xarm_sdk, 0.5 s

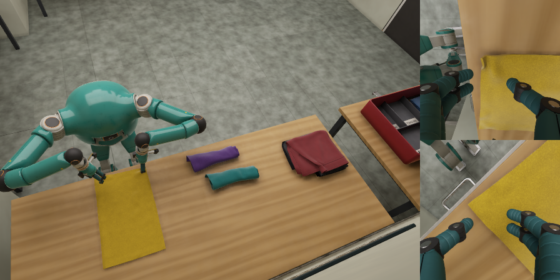R 387 -104 868, 0 12 -99, 64 76 9, 48, tips 0 -33 146, 12 32 146, -12 32 147. L 394 121 869, -3 -16 -99, 100 -7 -2, 47, tips 0 33 146, 12 -32 146, -12 -32 146. Base. Camera 1097 113 2130, -48 27 -83, 37 92 8
right.set_servo_cartesian([387.3, -104.5, 868.2, 174.5, -4.2, 140.3])
right.set_gripper_position(322)
right.move_thumb(0.0, -33.0, 145.5)
right.move_index(11.5, 31.7, 146.4)
right.move_middle(-11.5, 31.9, 146.5)
left.set_servo_cartesian([393.6, 120.8, 869.4, -178.7, 9.1, 86.1])
left.set_gripper_position(320)
left.move_thumb(0.0, 32.8, 145.6)
left.move_index(11.5, -31.5, 146.2)
left.move_middle(-11.5, -32.0, 146.5)
base.move(0.0, 0.0, 0.0)

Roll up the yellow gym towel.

right.set_servo_cartesian([381.9, -106.8, 864.0, 172.1, 2.2, 191.4])
right.set_gripper_position(321)
right.move_thumb(0.0, -32.9, 145.5)
right.move_index(11.5, 31.8, 146.5)
right.move_middle(-11.5, 31.9, 146.4)
left.set_servo_cartesian([394.1, 122.5, 864.3, -178.6, 9.8, 85.5])
left.set_gripper_position(319)
left.move_thumb(0.0, 32.7, 145.0)
left.move_index(11.5, -31.8, 146.1)
left.move_middle(-11.5, -31.9, 146.4)
